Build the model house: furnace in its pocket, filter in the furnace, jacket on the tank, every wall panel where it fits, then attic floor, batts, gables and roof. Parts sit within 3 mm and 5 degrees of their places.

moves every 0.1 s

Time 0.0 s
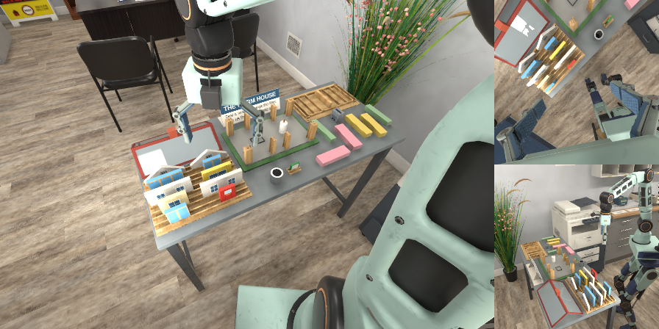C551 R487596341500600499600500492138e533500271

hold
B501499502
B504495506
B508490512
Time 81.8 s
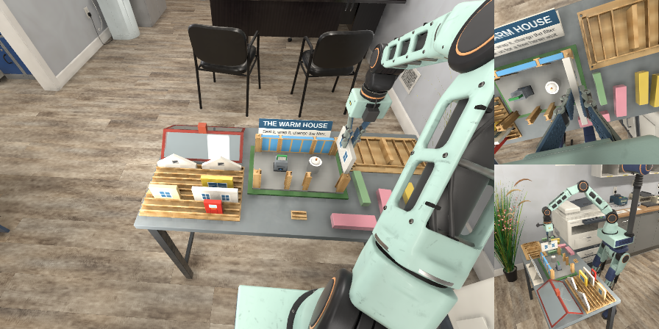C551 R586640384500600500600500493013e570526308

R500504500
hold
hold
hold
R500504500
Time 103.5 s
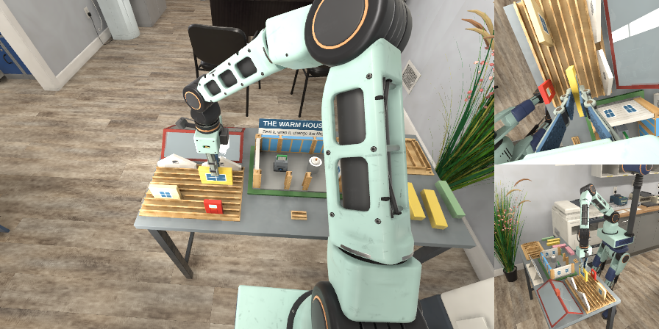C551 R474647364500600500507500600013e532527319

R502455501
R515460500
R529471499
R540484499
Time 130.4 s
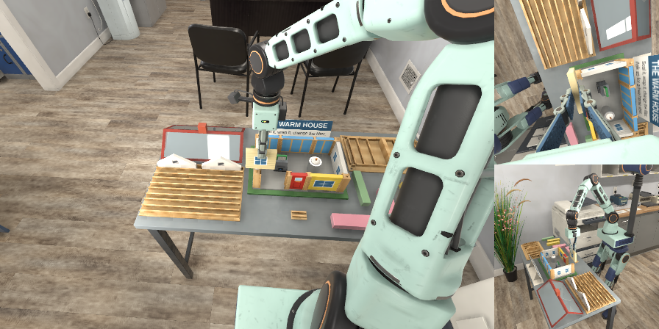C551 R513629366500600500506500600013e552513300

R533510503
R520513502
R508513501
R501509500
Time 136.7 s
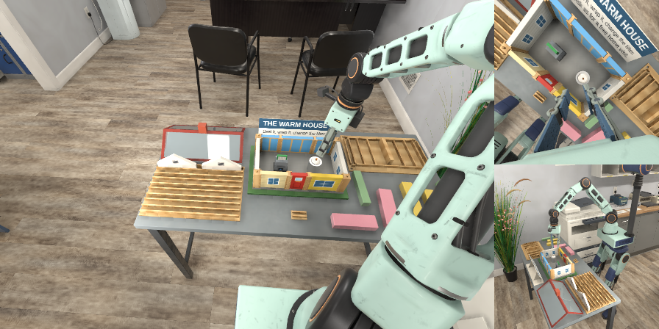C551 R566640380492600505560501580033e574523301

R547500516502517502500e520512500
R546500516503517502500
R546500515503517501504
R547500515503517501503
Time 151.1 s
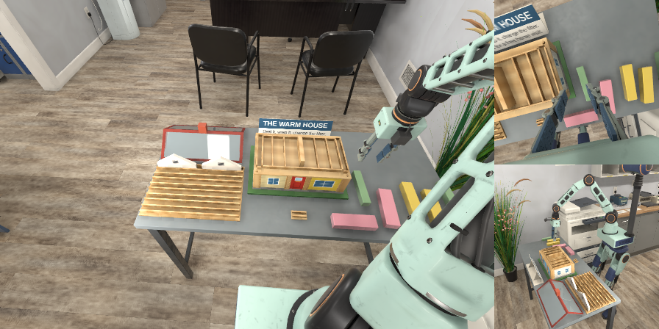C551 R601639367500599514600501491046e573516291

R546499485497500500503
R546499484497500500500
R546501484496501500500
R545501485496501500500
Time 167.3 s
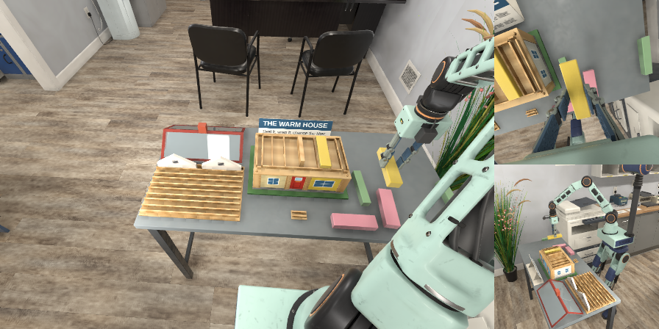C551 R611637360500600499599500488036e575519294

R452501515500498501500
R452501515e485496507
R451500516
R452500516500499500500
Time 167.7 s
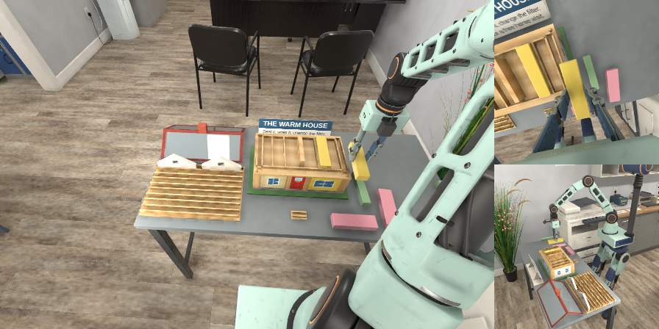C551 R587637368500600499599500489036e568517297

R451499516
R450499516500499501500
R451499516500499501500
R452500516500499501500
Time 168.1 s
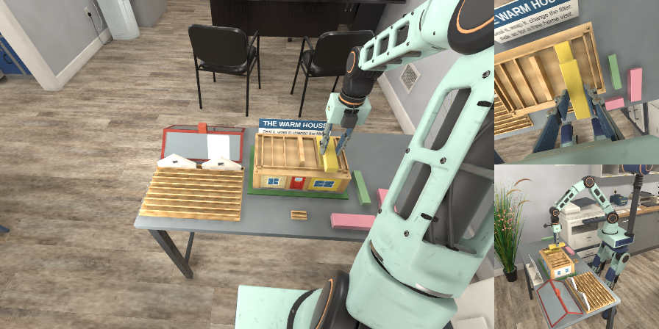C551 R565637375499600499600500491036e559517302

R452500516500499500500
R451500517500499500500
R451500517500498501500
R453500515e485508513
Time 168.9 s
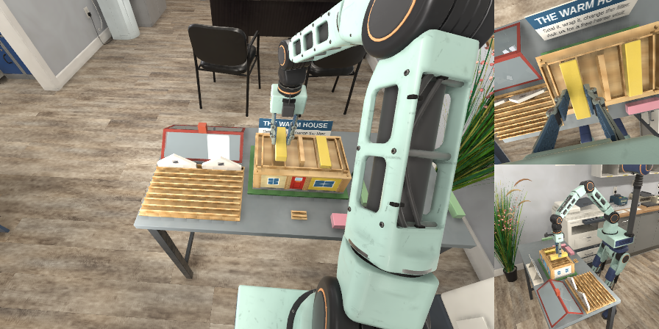C551 R530639387500600499600500493036e545523314

R498510501
R500505500
R500504500
R501505500
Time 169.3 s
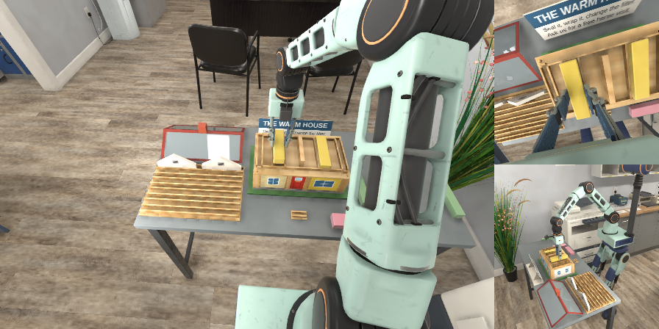C551 R529643388499600499600501493036e545524315

R500505500
R500504500
hold
hold
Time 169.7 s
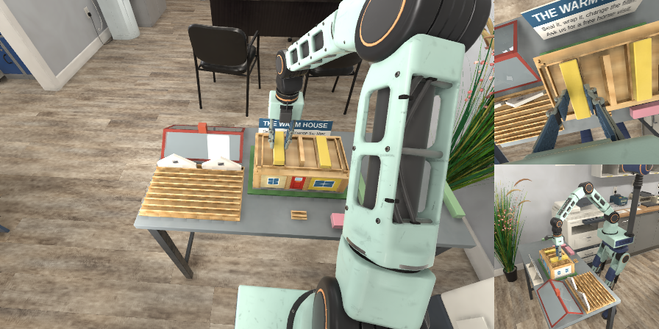C551 R529644388499600499600501493036e545525316

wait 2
R501500500
R501501500
R501502500
hold
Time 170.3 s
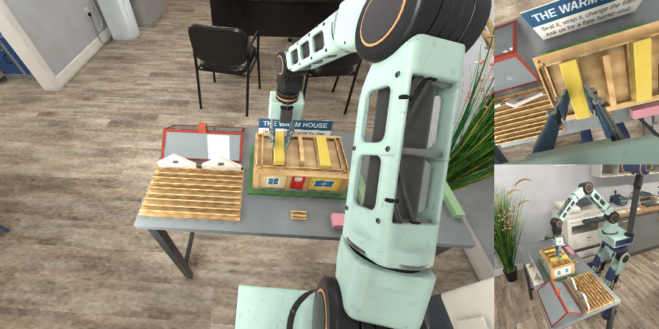C551 R529645388499600499600501493036e545525316

R501502500
R500502500
hold
R500501500
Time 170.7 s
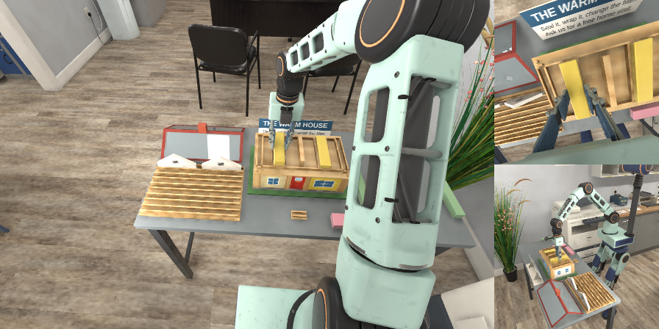C551 R529645388499600499600501493036e545525316

hold
R500500500
hold
R500500500500500499500
R500501500
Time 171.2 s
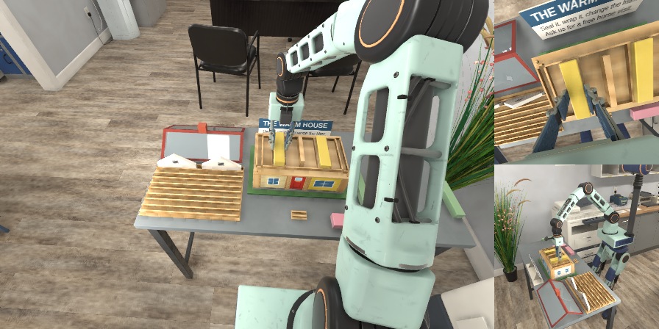C551 R529646388499600499600500493036e545526317

R500503500499500500500
R500504500
R500504500
R500504500
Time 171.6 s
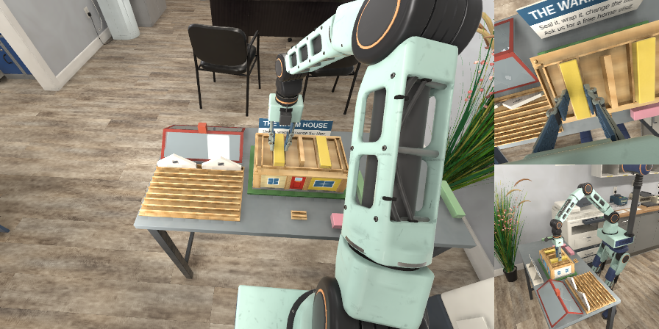C551 R529647388499600498600500493036e545527317

R500503500
hold
hold
R500500500500500500515
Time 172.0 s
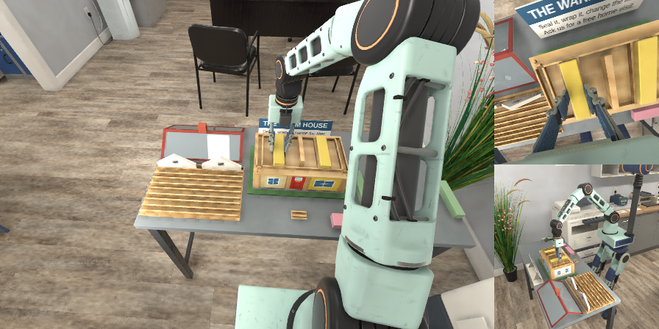C551 R529648388499600498600500493036e545527318

R500500500500500500511
hold
hold
hold
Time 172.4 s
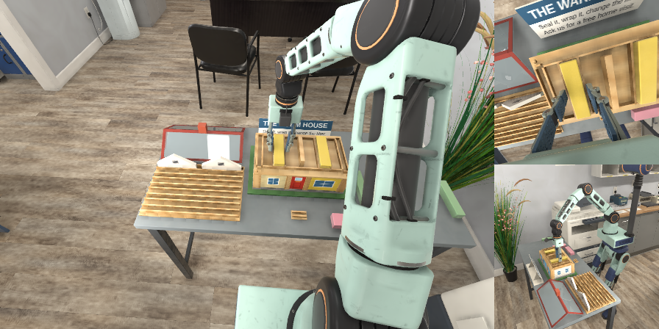C551 R529648388499600498600500493047e545527318

hold
hold
R500493500
R502486500
R509480498
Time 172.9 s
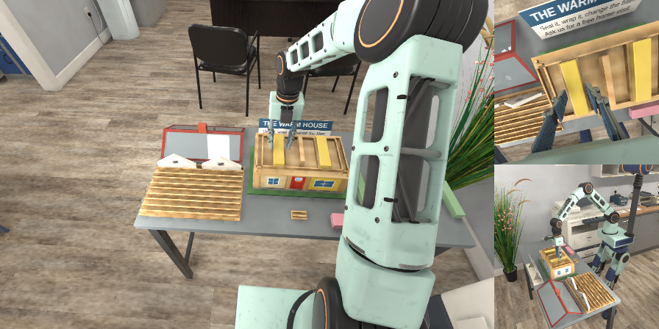C551 R530644388500600498600500493047e545526316

R519480496
R532488492
R543496490
R549499490e524495489
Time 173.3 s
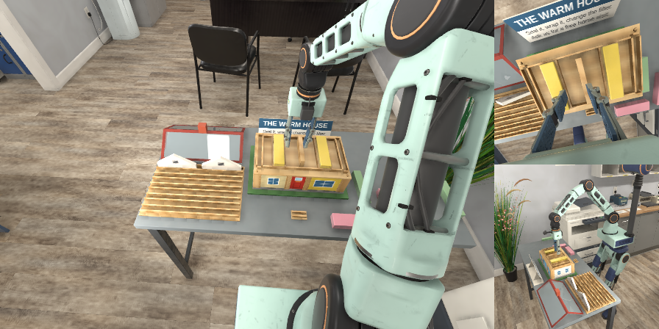C551 R546639384499600498600500493047e551521311

R550499490
R549501489
R548502489500500499503
R548501489
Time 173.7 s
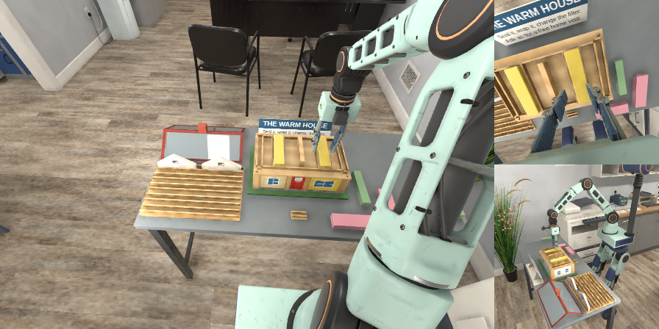C551 R567640379500600499600500494050e560520307

R549499489500500500497
R549499489
R548500489
R547500489
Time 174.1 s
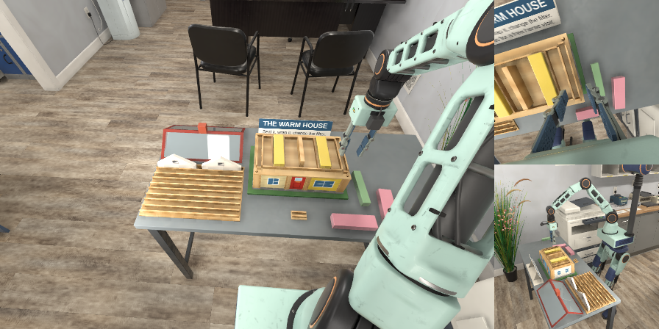C551 R588639374499600499600501494045e569521303

R548500488
R548500488
R548500489e522508491
R548500489500500499503
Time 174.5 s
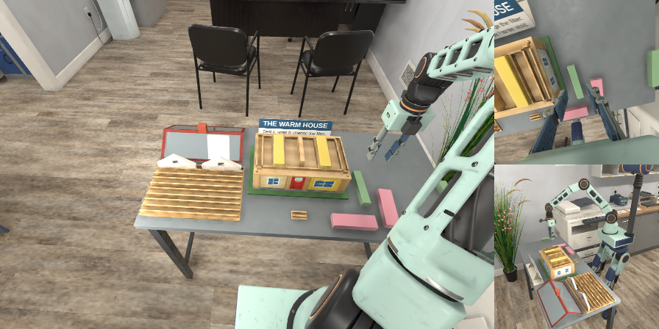C551 R607639370499600499600501493045e578524299

R549499489500500499497
R549498490
R550499489
R549501489
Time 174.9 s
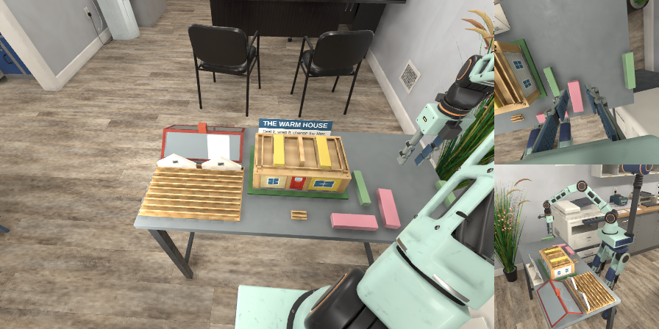C551 R631639364500600498600500493042e587529297

R548502489501500500500
R549502489
R548502489
R548501489
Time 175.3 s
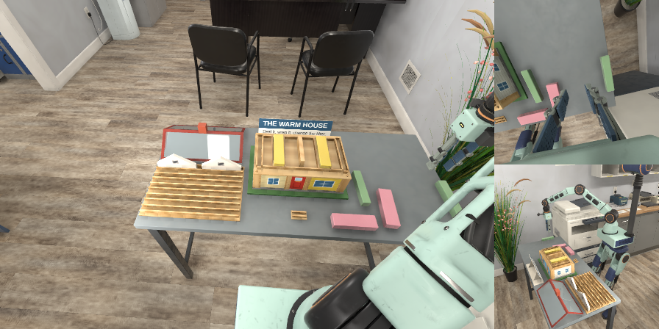C551 R650639360499600499600501494042e596538296

R548500489
R548503489
R547510491
R539523493500499499500
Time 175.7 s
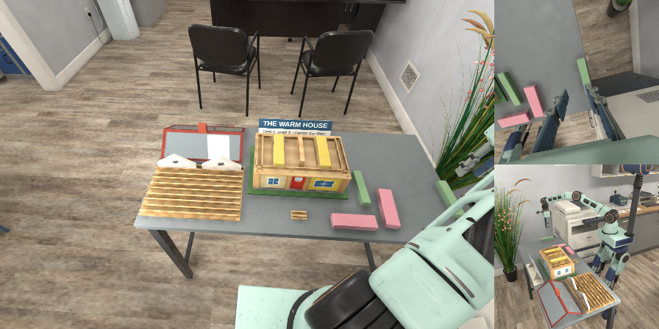C551 R673642355499600499600501494042e606554297

R528535494
R515543496
R506546497
R502543499
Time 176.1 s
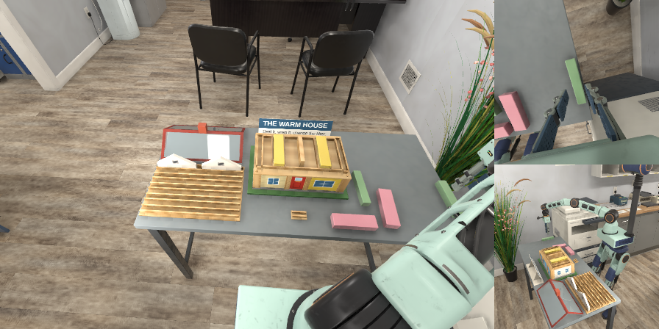C551 R679661353499600499600501494042e610570299

R501536500
R500527501
R500518501
R500510500
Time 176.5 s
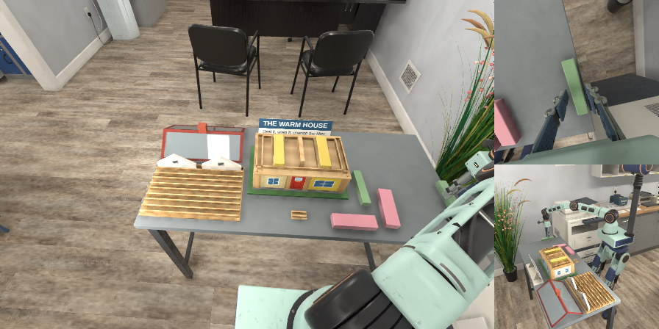C551 R679672353499600499600501494042e611577300

R500504500
R500503500
R500503500
R500503500
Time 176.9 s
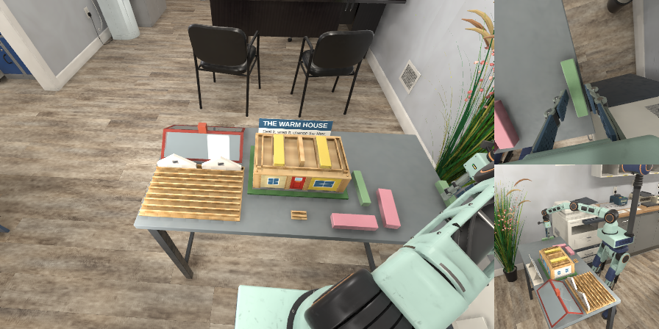C551 R679673353500600499600500494042e611578300

R500502500
R500502500
hold
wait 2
R500499501500500500496
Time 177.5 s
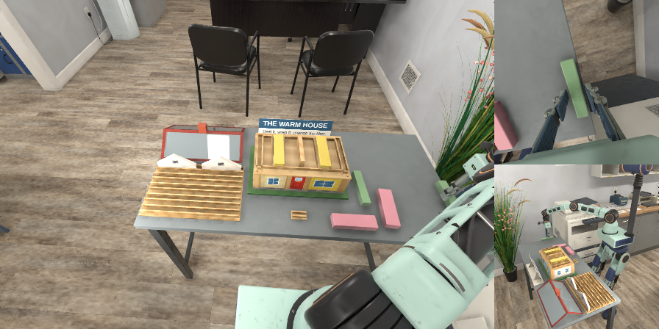C551 R679674353500600499600500494042e611578300

R500499502500500500479
R499500502
hold
hold
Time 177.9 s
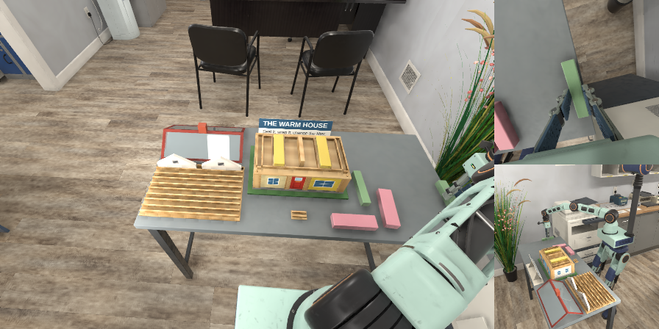C551 R679673353500600499600500494028e611579300

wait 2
R500499501500500500504
R500497501
R500494501
R500492500
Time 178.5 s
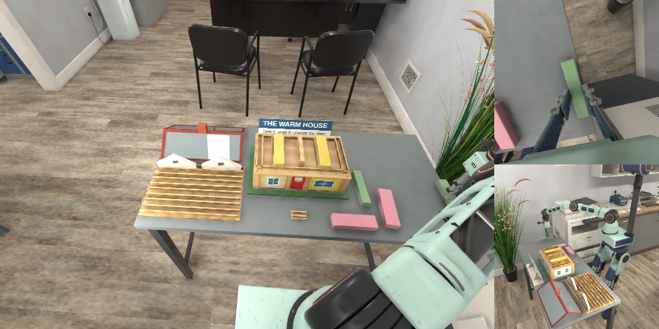C551 R679672354500600499600500494028e611578301

R500488500
R500483500
R500474500
R499467499
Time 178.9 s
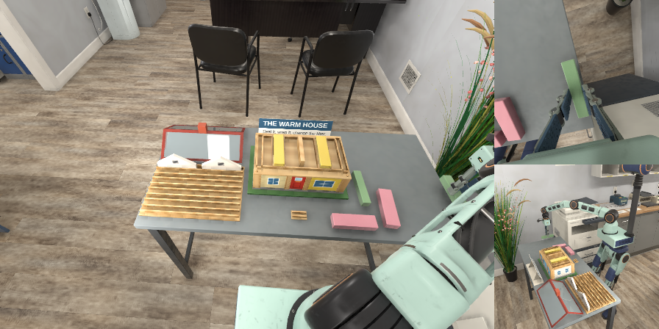C551 R679665354500600499600500494028e611573300

R498457500
R495453501
R486454505e493468494
R474460509
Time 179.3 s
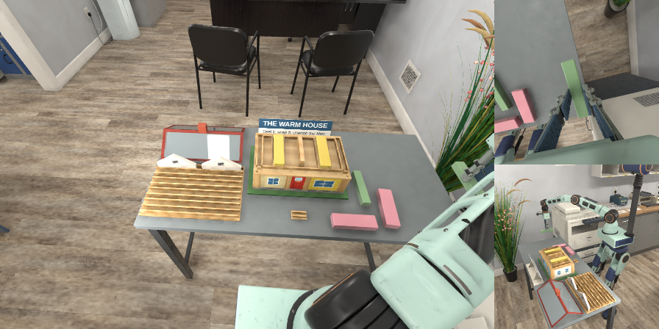C551 R676645355500600499600500494028e608560298

R464472511
R456485513
R451494514500501501500
R451498514
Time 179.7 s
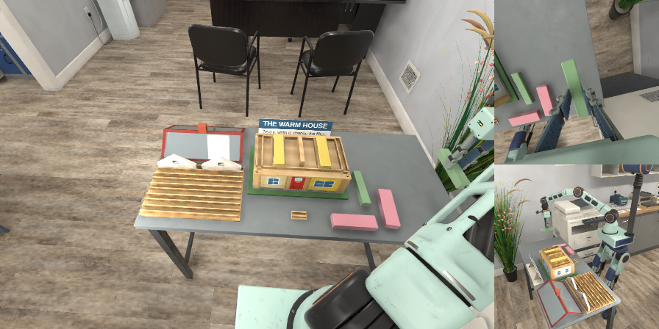C551 R658637360500600499600500494028e600543297

R452500514
R452500514
R452500514
R452500515
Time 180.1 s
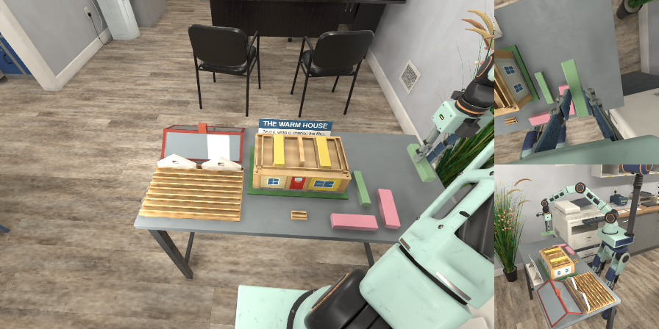C551 R636637366500600499600500493028e590533298

R452500514
R451499513
R451499513
R450500514
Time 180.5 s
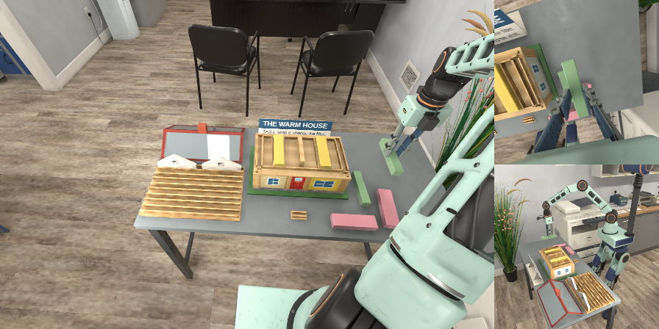C551 R615637373500600499600500493028e580527301

R450500515
R452499516
R453499515e484497507
R454499514
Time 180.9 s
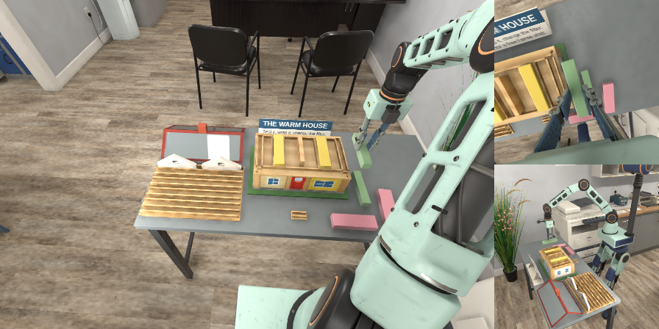C551 R596637379500600499600500493028e572524304

R459501512
R464503511
R477509507
R489512503
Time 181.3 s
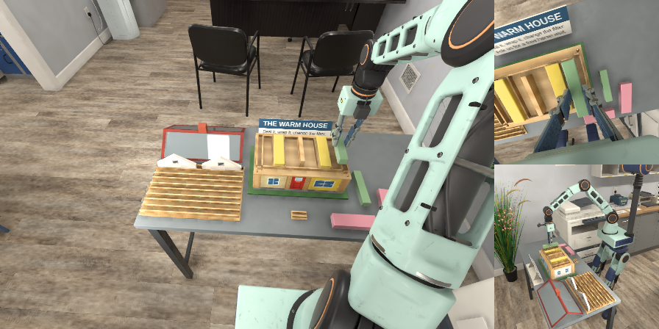C551 R578638384500600499600500493028e566524308

R497511501
R500506500
R500505499
R500505500
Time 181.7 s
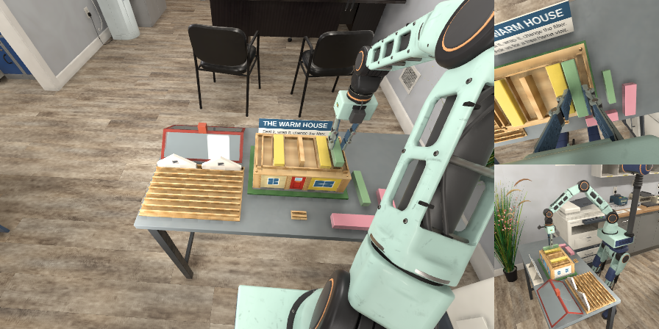C551 R577642384499600499600501494028e566525309

R500505501
R500504501
R500502500
hold
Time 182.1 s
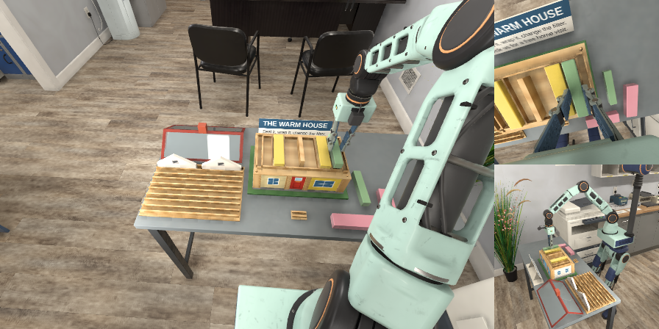C551 R577644384499600499600501494028e566526310

hold
R500500500
R500501500
R500502500
R500503501
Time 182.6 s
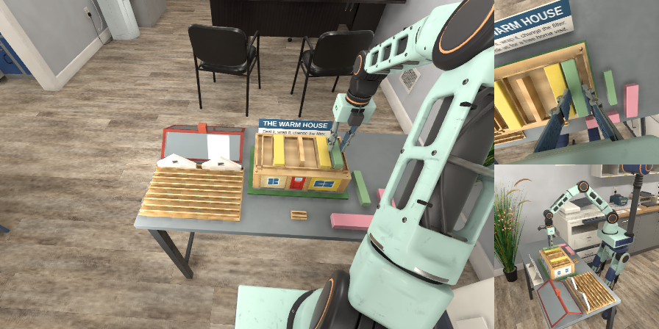C551 R577644384499600499600501493028e566526310

hold
R500502500
hold
R500501500
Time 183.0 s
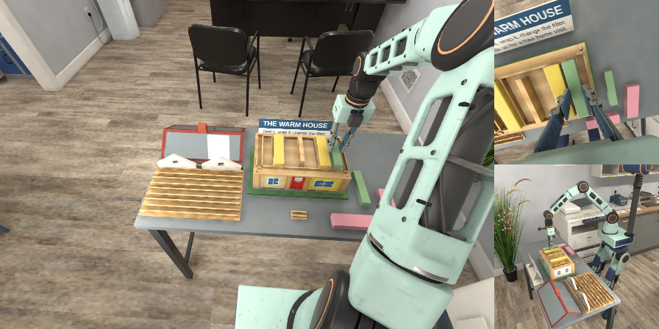C551 R577645384499600499600500493028e566527310

hold
R500501500
hold
hold
R500500500499500500515
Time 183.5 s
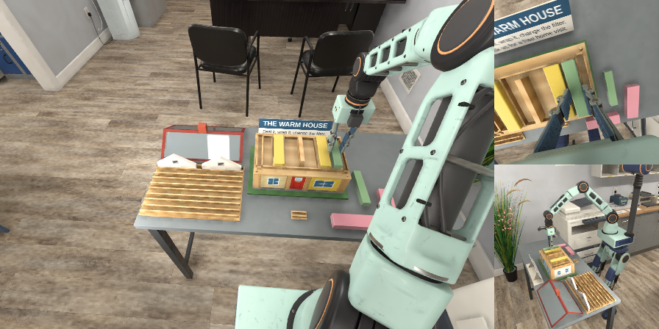C551 R577645384499600499600500493028e567527311

R500500500499500500506
R500500500
hold
hold
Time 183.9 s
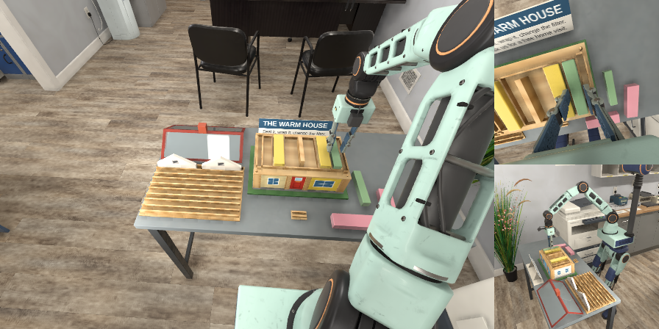C551 R577645384499600498600500493034e566527311

hold
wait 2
R500493500
R503487498
R511485493
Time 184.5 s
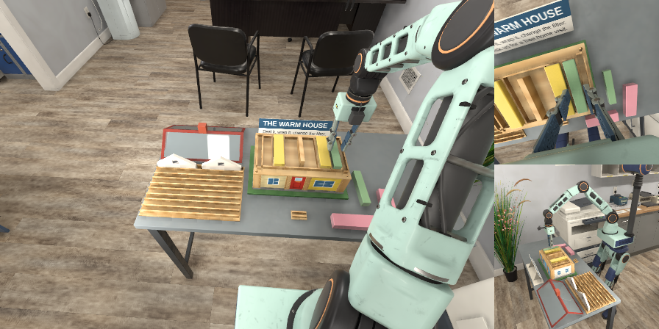C551 R578642384500600499600500494034e566526310

R521488486500500500503
R530493478
R536498474500499500506
R538504472
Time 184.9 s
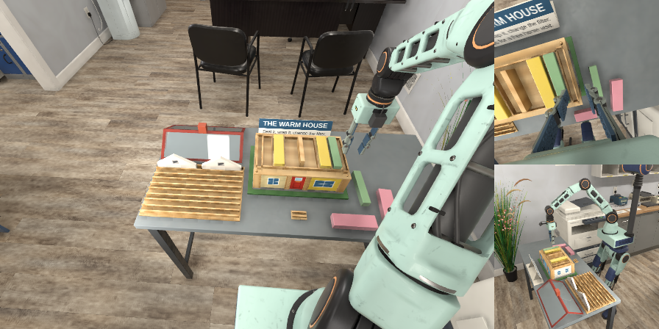C551 R590639375500600499600500494040e570522303

R537511473500499500500
R530524478500499500500
R521536484500499500500e519513501
R511543491
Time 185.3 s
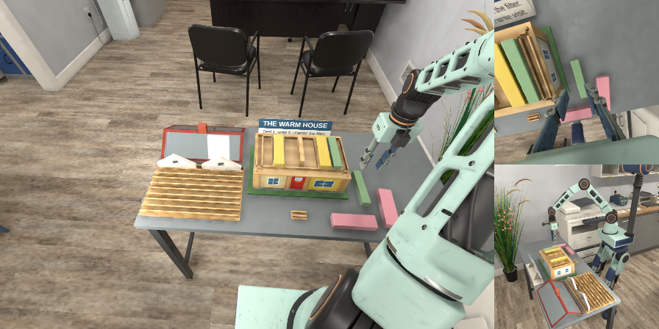C551 R603649366499600499600501496040e578525300

R505544496500499500505
R501541499
R500535500
R500525500501500499497
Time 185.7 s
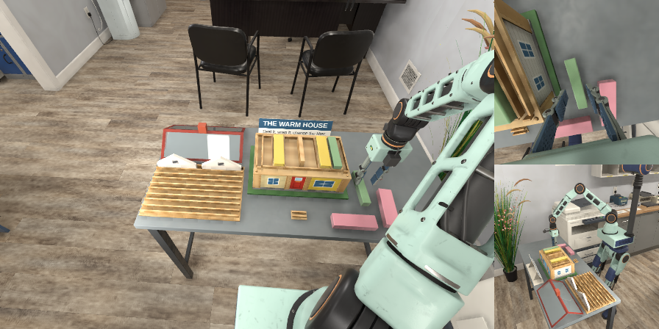C551 R604667364499600499600501497045e583533306

R501517501
R501510501
R501505501
R500504500
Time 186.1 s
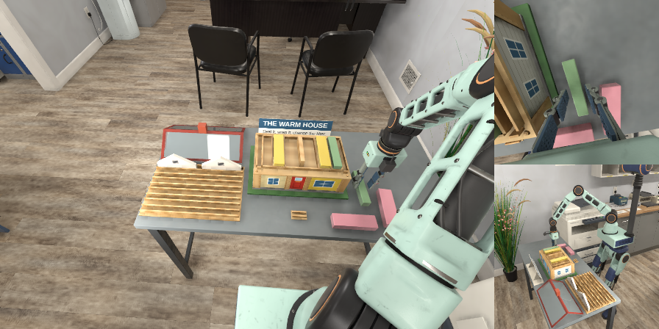C551 R604672365499600499600501497041e584536308

R499504500
R499503500
R500502500
hold
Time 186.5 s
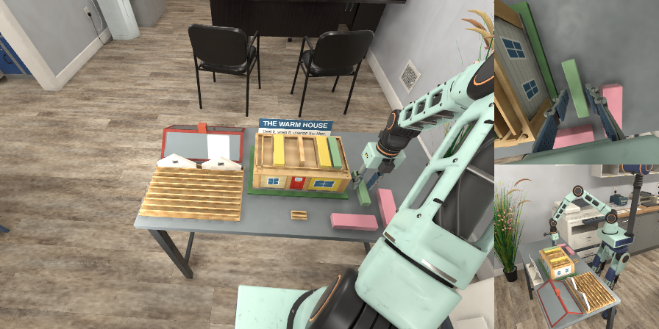C551 R604673365500600500600500497041e584537309

hold
hold
R500500500500500500479
hold
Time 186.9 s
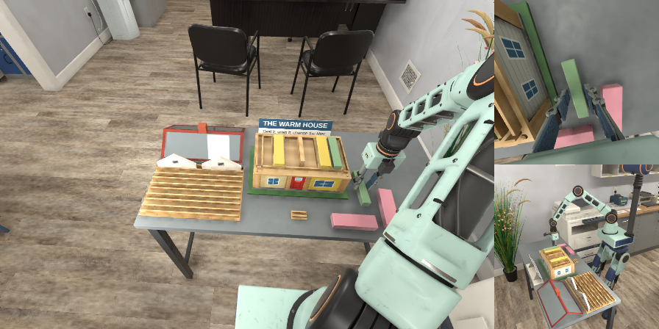C551 R604674365500600500600500497029e584537309

hold
hold
hold
hold
R500500500500500500504
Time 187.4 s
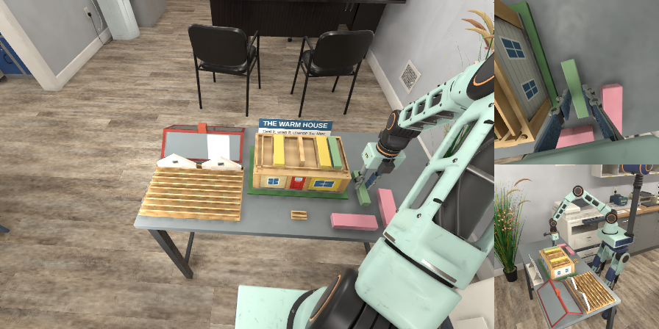C551 R604674365500600500600500497028e584537309

hold
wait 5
R500499500
R500497500
R500495500
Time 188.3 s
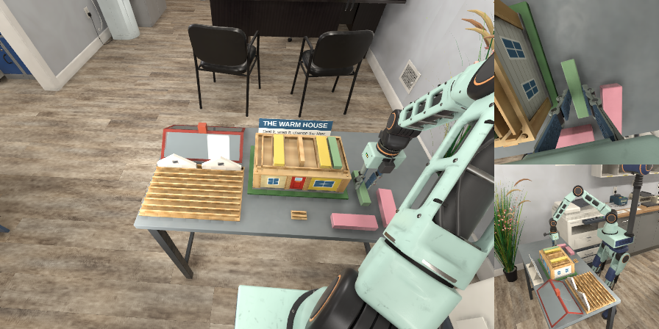C551 R604673365500600500600500497028e584537309

R500492500
R500488500
R500483500
R500474500
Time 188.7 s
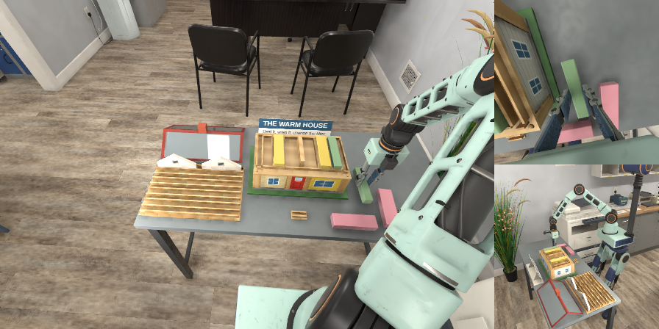C551 R604668365500600500600500497028e583534306

R501466501
R501458500
R500451500
R497449500499501500500
